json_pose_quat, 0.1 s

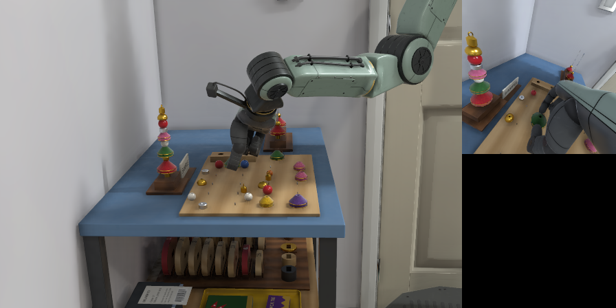R 577 287 809, 31 5 -95, 17 -99 0, 16, tips 22 31 129, 23 80 131, 8 53 76, -13 51 68. Base. Camera 276 1308 1155, 27 -92 -29, -96 -27 -4
{"arm": {"position": [0.577, 0.287, 0.809], "rotation": [0.013, -0.984, -0.084, -0.157], "gripper": 0.016, "thumb": [0.022, 0.031, 0.129], "index": [0.023, 0.080, 0.131], "middle": [0.008, 0.053, 0.076], "ring": [-0.013, 0.051, 0.068]}, "base": [0.000, 0.000, 0.000]}

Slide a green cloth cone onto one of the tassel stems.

{"arm": {"position": [0.577, 0.286, 0.810], "gripper": 0.002, "thumb": [0.022, 0.034, 0.128], "index": [0.023, 0.075, 0.129], "middle": [0.008, 0.055, 0.076], "ring": [-0.013, 0.052, 0.067]}}
